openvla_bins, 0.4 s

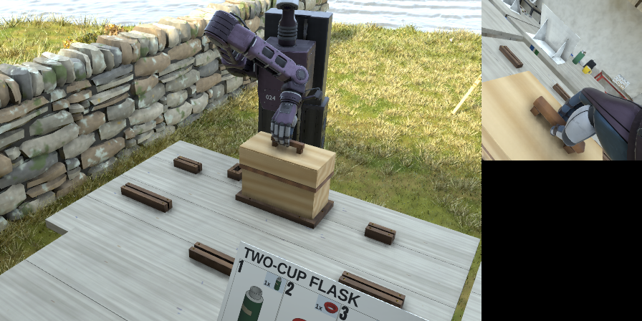R 141 -56 1460, 0 91 42, -41 38 -83, 9, tips 13 27 104, 17 49 105, 4 48 105, -10 46 102, -22 44 91. Base. Camera 893, 1 -87 -49

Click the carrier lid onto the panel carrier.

129 131 130 128 128 128 0 133 129 125 128 128 128 128 126 126 128 130 129 126 130 129 128 128 128
